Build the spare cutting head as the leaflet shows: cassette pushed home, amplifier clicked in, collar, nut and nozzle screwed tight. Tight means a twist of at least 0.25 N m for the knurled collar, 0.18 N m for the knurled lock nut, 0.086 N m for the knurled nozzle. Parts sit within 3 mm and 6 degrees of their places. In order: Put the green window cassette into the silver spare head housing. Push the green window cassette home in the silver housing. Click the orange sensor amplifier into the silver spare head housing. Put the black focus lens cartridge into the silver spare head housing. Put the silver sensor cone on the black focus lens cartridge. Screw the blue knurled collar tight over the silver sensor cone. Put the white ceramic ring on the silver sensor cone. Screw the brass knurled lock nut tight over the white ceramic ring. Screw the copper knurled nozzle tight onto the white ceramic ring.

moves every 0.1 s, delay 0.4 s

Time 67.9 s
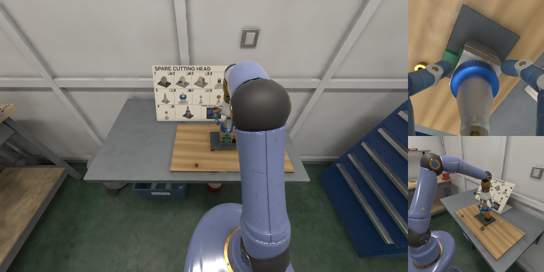C550 R525634380500600500475500597069t500458646i537521646m463522647e523546303

R500500500500445500500
R500500499500445500500
R500500500500445500500
R501500500500445500500
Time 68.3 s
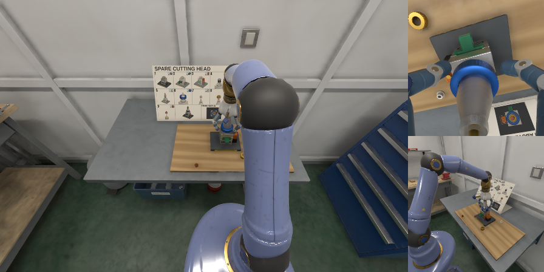C550 R525634380500600500416500554069t500458646i537521646m463522647e526545303

R501500500500444500500
R500500500500444500500
R500500500500445500500
R500500500500445500500
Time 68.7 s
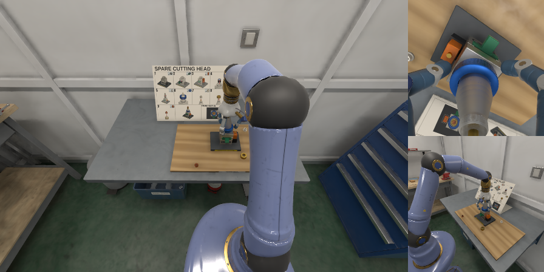C550 R525634380500600500403500474069t500458646i537521646m463522647e530545303

R500499500500448500500t500502500i498499500m503498499
R500499500500468500500t500508500i493496500m507495499
R500500499500489500500t500512500i490495500m510494500
Rt500505500i496498500m503498500
